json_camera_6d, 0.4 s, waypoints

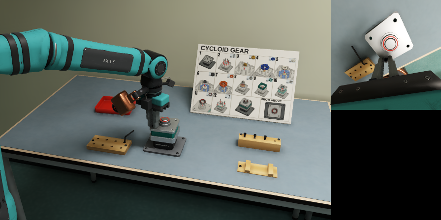R -43 48 1210, 1 87 49, 82 27 -50, 14. Camera 749, -1 -87 -49
{"arm": {"position": [-0.043, 0.048, 1.210], "rotation": [0.571, -0.404, 0.715, 0.821, 0.272, -0.502], "gripper": 0.014}}

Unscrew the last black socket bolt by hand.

{"arm": {"position": [-0.044, 0.049, 1.210], "rotation": [0.568, -0.405, 0.716, 0.823, 0.271, -0.499], "gripper": 0.000}}
